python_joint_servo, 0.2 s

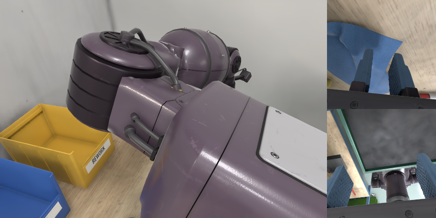R joints 104 38 -53 107 -86 109 -89, 567 17 1088, 0 0 -100, 0 -100 0, 94. L joints -18 111 23 104 105 -68 -24, 546 525 960, 1 1 -100, -66 -75 -1, 26. Torso joints 155. Camera 14 433 1385, 74 35 -57, 36 -93 -11
right.servo_j([1.812, 0.663, -0.928, 1.862, -1.509, 1.897, -1.552])
right.gripper.move(0.094)
left.servo_j([-0.307, 1.943, 0.396, 1.816, 1.829, -1.191, -0.414])
left.gripper.move(0.026)
torso.move(0.155)

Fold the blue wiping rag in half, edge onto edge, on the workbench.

left.servo_j([-0.312, 1.919, 0.387, 1.863, 1.791, -1.174, -0.490])
